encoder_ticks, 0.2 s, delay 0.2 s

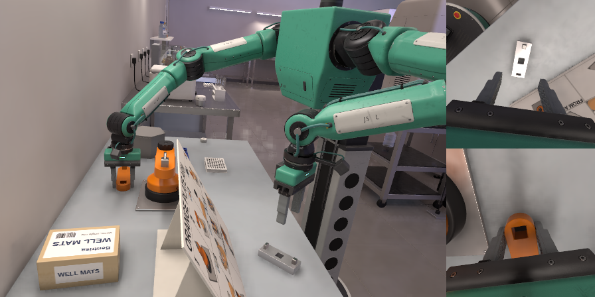R joints 74 1 -115 43 -83 61 -44, 704 -31 15, 0 -1 -100, 100 -4 0, 45. L joints 41 89 -73 132 66 -67 -8, 336 413 141, 0 0 -100, 83 56 0, 61. Torso joints 760. Base. Camera 704 977 515, -30 -89 -34, -95 29 9
2891,2064,738,2543,1106,2744,1552,45,2511,3059,1214,3548,2802,1287,1956,61,760,0,0,2048

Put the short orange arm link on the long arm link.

2940,2094,743,2621,1106,2764,1606,36,2511,3060,1214,3549,2802,1288,1956,61,760,0,0,2048
